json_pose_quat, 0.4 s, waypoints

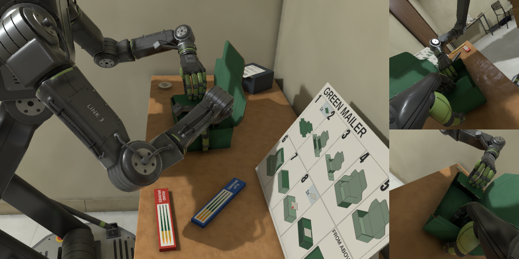R 442 -60 815, 1 4 -100, 10 99 4, 50, tips 15 9 124, 21 71 124, 4 77 125, -12 72 122, -27 73 109. L 445 140 873, 0 -30 -95, 1 95 -30, 62, tips 15 -8 124, 21 -86 126, 4 -85 125, -12 -86 122, -27 -88 109. Base. Camera 188 -946 1422, 21 83 -52, 97 -24 2
{"right": {"position": [0.442, -0.060, 0.815], "rotation": [0.003, 0.048, 0.999, 0.022], "gripper": 0.050, "thumb": [0.015, 0.009, 0.124], "index": [0.021, 0.071, 0.124], "middle": [0.004, 0.077, 0.125], "ring": [-0.012, 0.072, 0.122], "little": [-0.027, 0.073, 0.109]}, "left": {"position": [0.445, 0.140, 0.873], "rotation": [0.001, -0.007, -0.989, 0.150], "gripper": 0.062, "thumb": [0.015, -0.008, 0.124], "index": [0.021, -0.086, 0.126], "middle": [0.004, -0.085, 0.125], "ring": [-0.012, -0.086, 0.122], "little": [-0.027, -0.088, 0.109]}, "base": [0.000, 0.000, 0.000]}

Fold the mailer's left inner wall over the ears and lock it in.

{"right": {"position": [0.440, -0.061, 0.804], "rotation": [0.000, 0.047, 0.999, 0.017], "gripper": 0.047, "thumb": [0.015, 0.014, 0.124], "index": [0.021, 0.076, 0.125], "middle": [0.004, 0.076, 0.125], "little": [-0.027, 0.074, 0.109]}, "left": {"position": [0.445, 0.143, 0.854], "rotation": [0.001, -0.007, -0.986, 0.164], "gripper": 0.063, "index": [0.021, -0.085, 0.126], "middle": [0.004, -0.086, 0.125]}}
